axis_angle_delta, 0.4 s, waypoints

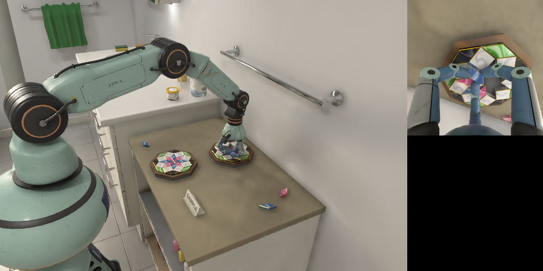R 631 135 24, 0 0 -100, -7 100 0, 22, tips 0 -19 132, 18 10 132, -15 9 132. Base. Camera 73 -761 732, 37 78 -51, 90 -43 -1

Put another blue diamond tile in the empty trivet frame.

position: 0.0 0.0 0.3; gripper: 2.9; thumb: 0.0 -0.4 0.0; index: 0.3 0.2 0.0; middle: -0.4 0.2 0.0
base: 0.0 0.0 0.0
